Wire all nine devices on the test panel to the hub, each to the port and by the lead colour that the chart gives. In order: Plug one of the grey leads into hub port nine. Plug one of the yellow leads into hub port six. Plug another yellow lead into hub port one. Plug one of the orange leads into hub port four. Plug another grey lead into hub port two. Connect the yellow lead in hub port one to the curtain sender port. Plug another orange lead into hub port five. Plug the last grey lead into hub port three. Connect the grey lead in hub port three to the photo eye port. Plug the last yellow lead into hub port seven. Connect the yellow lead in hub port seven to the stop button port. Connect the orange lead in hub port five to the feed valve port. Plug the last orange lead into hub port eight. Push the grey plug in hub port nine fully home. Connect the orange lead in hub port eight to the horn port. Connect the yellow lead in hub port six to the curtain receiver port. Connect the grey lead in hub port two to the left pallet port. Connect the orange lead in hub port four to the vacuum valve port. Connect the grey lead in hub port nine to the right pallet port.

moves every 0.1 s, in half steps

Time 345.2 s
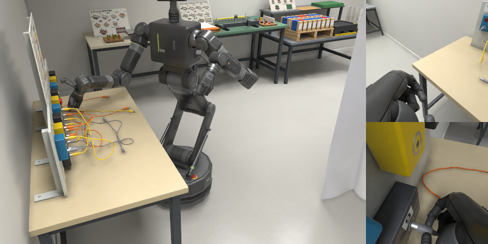C529 R327712667463583459465528589002t517535605i519558608m507545563r490542557l478541551e398682725 L509664614443582501504501600011t517472607i517434608m507457574r490459566l479460559e589669679

R488500497
hold
hold
R488498497t504515492i503482489r500501500
R486498495
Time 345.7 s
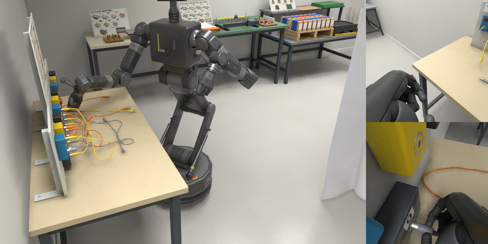C529 R326712667463583459465528589002t517535605i519558608m507545563r490542556l478541551e398682725 L509664614444583501504501600011t517472607i517434608m507457574r490459566l479460559e589669679

R484498495
hold
R484498495
R482498496
hold
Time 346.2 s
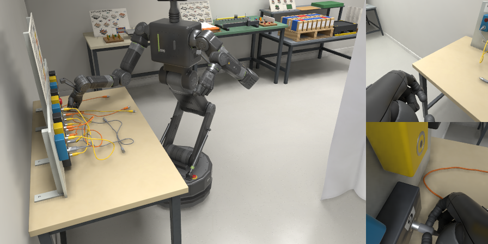C529 R326712666463583459465528589002t516535605i518558607m507545563r490543556l478541551e398682725 L510664614443582501504501600011t517472607i517434608m507457574r490459566l479460559e589669679

Rt503516492
R484498495
hold
hold
R490498497
